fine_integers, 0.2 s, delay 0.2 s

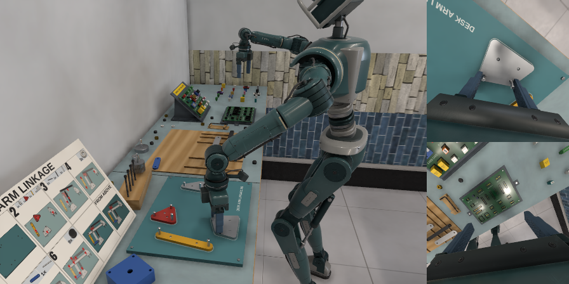R 537 -266 240, 0 0 -100, 0 -100 0, 110. L 181 692 33, 0 1 -100, -64 77 1, 66. Base. Camera -199 1373 652, 45 -79 -42, -87 -49 -1
53722,-26564,24048,-31413,-1,-5,11000,18096,69219,3333,10662,-29541,-105,6587,0,0,0

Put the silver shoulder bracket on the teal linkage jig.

53726,-26550,24048,-31415,1,-2,11000,18096,69206,3262,10653,-29530,-106,8087,-2,-3,0
